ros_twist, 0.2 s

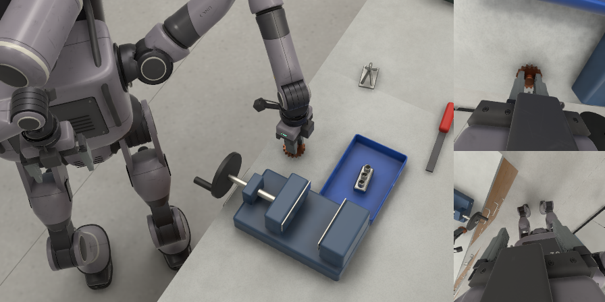R 339 37 340, 0 0 -100, 0 -100 0, 94. L 216 546 24, 0 0 -100, 70 -71 0, 22. Camera 1112 306 1507, -53 4 -85, 21 97 -9

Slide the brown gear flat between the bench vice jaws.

right_twist: {linear: {x: 0.000, y: 0.000, z: 0.000}, angular: {x: 0.00, y: 0.00, z: 0.00}}
right_gripper: {position: 0.094}
left_twist: {linear: {x: 0.002, y: 0.001, z: 0.005}, angular: {x: -0.01, y: -0.01, z: 0.00}}
left_gripper: {position: 0.000}
